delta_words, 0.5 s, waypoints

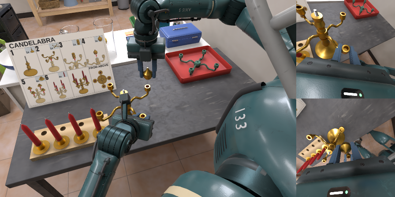R -12 377 493, 1 100 0, 100 -1 -9, 31. L -32 473 380, 25 57 78, 95 0 -31, 23. Base. Camera 635, -2 71 70, 100 3 0

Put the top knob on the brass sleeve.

R left 64 up 1 near 23 tipaway 0 close 31 L right 0 close 22 B500500500
